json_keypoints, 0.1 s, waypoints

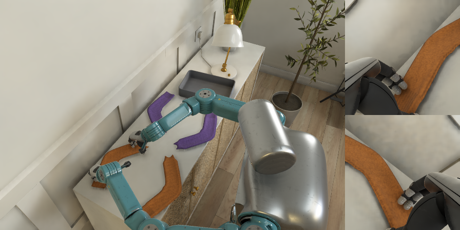R 657 -117 20, 1 -1 -100, 93 -36 1, 47, tips 15 16 124, 21 78 125, 4 78 125. L 729 101 21, 2 0 -100, -96 28 -2, 48, tips 15 -16 124, 21 -78 126, 4 -78 125. Base. Camera 237 571 1063, 23 -66 -72, -94 -33 0
{"right": {"points": [655.2, -116.2, 139.5, 625.4, -104.9, 19.0, 688.2, -128.8, 20.0], "thumb": [15.3, 15.7, 124.2], "index": [20.8, 77.8, 125.3], "middle": [4.3, 78.0, 125.1]}, "left": {"points": [727.4, 101.1, 141.0, 696.8, 109.9, 20.5, 761.7, 91.3, 21.6], "thumb": [15.0, -15.7, 124.4], "index": [20.7, -78.4, 125.6], "middle": [4.2, -78.2, 125.0]}, "base": [0.0, 0.0, 0.000]}

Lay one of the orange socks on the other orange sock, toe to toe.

{"right": {"points": [655.1, -115.9, 130.6, 625.8, -104.6, 10.0, 688.7, -128.1, 11.3], "thumb": [15.5, 15.4, 124.2], "index": [20.7, 78.8, 125.4], "middle": [4.4, 78.5, 125.4]}, "left": {"points": [727.5, 101.8, 131.6, 696.7, 110.0, 11.0, 761.9, 91.6, 12.1], "thumb": [15.1, -15.7, 124.3], "index": [20.7, -78.2, 125.6], "middle": [4.2, -78.3, 124.9]}, "base": [-0.1, -0.5, -0.001]}
